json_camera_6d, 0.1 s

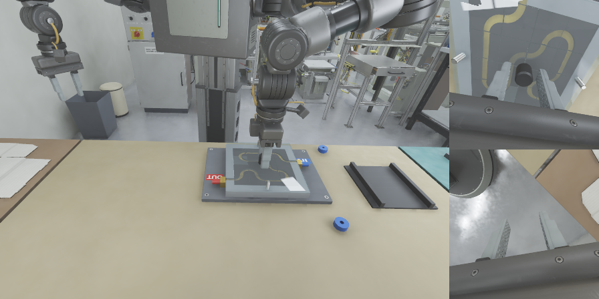R -498 -179 710, -2 82 57, -58 46 -67, 45. L 106 24 596, -2 82 57, -1 57 -82, 39. Base. Camera 1265, 2 -82 -57
{"right": {"position": [-0.498, -0.179, 0.710], "rotation": [0.812, 0.350, -0.468, -0.584, 0.455, -0.673], "gripper": 0.045}, "left": {"position": [0.106, 0.024, 0.596], "rotation": [1.000, 0.022, 0.008, -0.006, 0.573, -0.820], "gripper": 0.039}, "base": [0.000, 0.000, 0.000]}

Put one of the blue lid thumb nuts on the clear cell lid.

{"right": {"position": [-0.498, -0.180, 0.710], "rotation": [0.812, 0.350, -0.468, -0.584, 0.455, -0.673], "gripper": 0.045}, "left": {"position": [0.106, 0.016, 0.590], "rotation": [1.000, 0.022, 0.009, -0.005, 0.571, -0.821], "gripper": 0.039}, "base": [0.000, 0.000, 0.000]}
